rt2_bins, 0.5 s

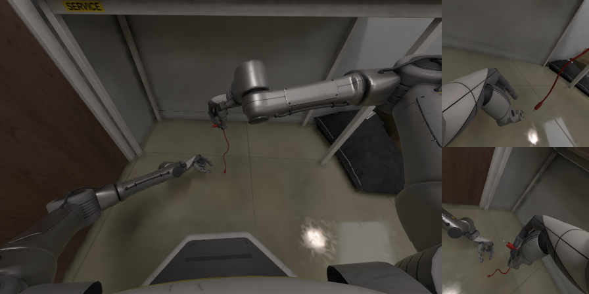R 576 -17 490, -1 3 -100, 83 56 0, 0, tips 18 42 123, 19 63 124, 7 48 70, -11 46 62. L 623 35 139, -17 -80 -57, -98 20 0, 16, tips 15 -28 134, 16 -73 135, 7 -47 80, -11 -44 71. Base. Head -3 48. Camera 132 -4 864, 67 -3 -75, -5 -100 0

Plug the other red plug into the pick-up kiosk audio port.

0 127 129 93 128 128 128 255 128 129 127 128 128 128 128 128 128 128 128 128 128 128 94 128 128 128 215 128 128 128 128 128 128 128 128 128 128 128 128 128 128 128 128 128
